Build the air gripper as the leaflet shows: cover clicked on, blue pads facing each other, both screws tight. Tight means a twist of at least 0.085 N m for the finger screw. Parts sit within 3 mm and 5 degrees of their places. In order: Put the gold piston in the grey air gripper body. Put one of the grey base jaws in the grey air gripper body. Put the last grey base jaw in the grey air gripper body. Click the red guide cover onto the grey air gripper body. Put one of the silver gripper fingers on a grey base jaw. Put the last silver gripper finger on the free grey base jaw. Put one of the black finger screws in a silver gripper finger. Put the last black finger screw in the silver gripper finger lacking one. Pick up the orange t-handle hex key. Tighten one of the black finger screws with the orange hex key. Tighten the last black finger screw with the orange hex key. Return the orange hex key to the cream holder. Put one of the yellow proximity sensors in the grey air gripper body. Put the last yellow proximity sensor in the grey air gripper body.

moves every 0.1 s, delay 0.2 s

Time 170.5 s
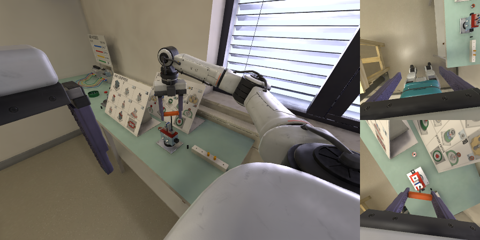C534 R490589382500600500600500509071e555540348 L460547271500600500564500576128e412495214 E450535

R500501500500554500500
R500501500500554500500
R500501500500553500500
R500501501500553500500
R500501501500554500500e500498501
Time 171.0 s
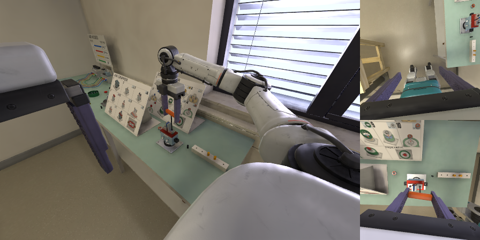C534 R490589382500600500559500419071e555540348 L460546271500600500564500576128e412495214 E450535

R500500500500550500500
R500497500500527500500
R500494500500500500500
R500494500500474500500
R500497500500455500500
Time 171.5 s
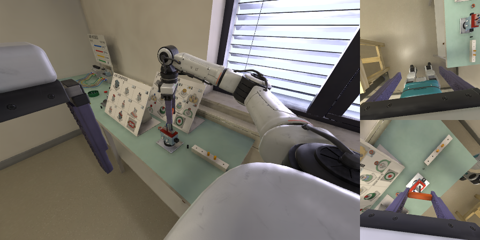C534 R490588382500600500489500401071e555539347 L460546270500600500564500576128e412495214 E450535

R500500500500448499500
R500500500500448499500
R500500500500447500500
R500500500500447501500
R500500500500447500500
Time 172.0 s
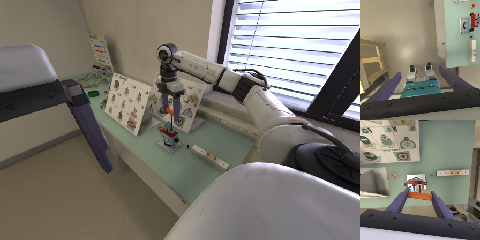C534 R490587382501600500569500427071e554539348 L460546271500600500564500576128e412495214 E450535

R500500501500447500500
R500500501500447500500e501495499
R500500500500448500500
R500499499500448500500
R500500500500447500500
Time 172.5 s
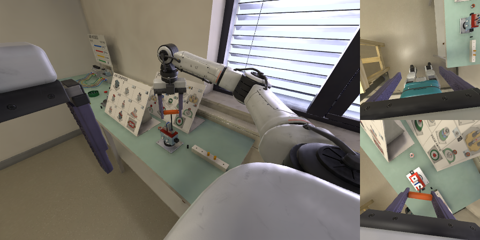C534 R490587382500600500598500521071e554538348 L460546271500600500564500576128e412495214 E450535

R500500500500447500500
R500500500500447500500
R500500500500447500500
R500500500500447500500
R500500500499447500500
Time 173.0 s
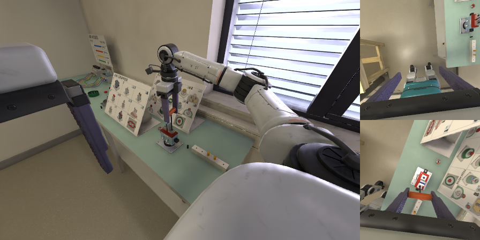C534 R490587382500600500534500594071e555538348 L460546271500600500564500576128e412495214 E450535

R500500500499447500500
R500500500500447500500
R500500500501447500500
R500500500500447500500
R500500500500447499500
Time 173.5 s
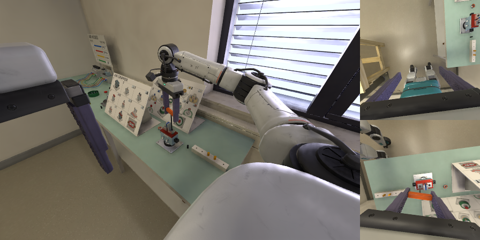C534 R490587382500600500437500578071e555539348 L460546271500600500564500576128e412495214 E450535

R500500500500447499500e498496500
R500500500500447500500
R500499500500447500500
R500500500500451500500
R500504500500470500500
